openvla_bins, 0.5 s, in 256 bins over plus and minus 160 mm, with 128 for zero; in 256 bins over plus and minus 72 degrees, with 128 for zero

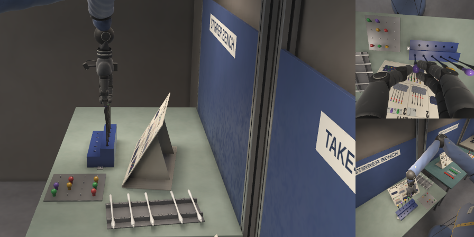R -293 -76 1868, -3 94 34, -8 -34 94, 8, tips 0 -16 177, 15 15 178, -15 14 178. Base. Camera 866, 3 -94 -34

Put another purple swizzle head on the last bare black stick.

130 130 128 128 128 128 0 128 134 125 128 124 127 128 124 126 128 128 128
